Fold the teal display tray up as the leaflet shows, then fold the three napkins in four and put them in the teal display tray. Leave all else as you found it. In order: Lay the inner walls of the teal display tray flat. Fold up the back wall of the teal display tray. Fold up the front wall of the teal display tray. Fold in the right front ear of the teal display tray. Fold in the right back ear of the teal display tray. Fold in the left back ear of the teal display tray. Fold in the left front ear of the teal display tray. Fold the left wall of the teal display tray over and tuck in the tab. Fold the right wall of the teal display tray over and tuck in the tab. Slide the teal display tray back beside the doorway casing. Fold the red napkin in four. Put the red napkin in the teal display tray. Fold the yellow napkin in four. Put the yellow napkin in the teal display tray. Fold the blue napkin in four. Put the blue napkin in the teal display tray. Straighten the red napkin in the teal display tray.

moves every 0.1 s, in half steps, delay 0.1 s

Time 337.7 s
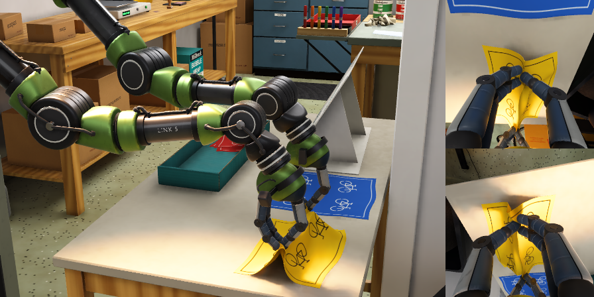C520 R523640513500600500408500538000t500491645i512504646m488503647e421586533 L540641555500600500592500462000t500509646i512496647m488497647e451581609

R496460501 L496460503
R494460501 L496458503
R494460501 L494458503
R494460501 L496458503
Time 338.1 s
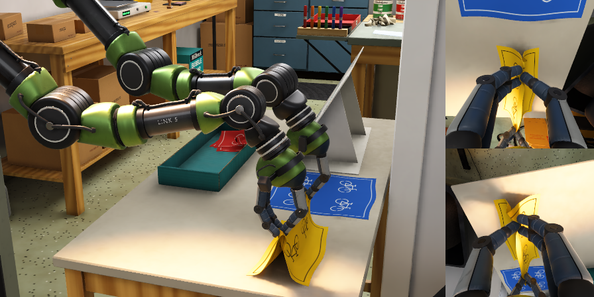C520 R523634513500600500408500538000t500491645i512504646m488503647e421586533 L540634555500600501592500462000t500509646i512496647m488497647e451581609

R494460501 L496460503
R496460501 L496460501
R496462503 L496462501
R496468503 L494468501
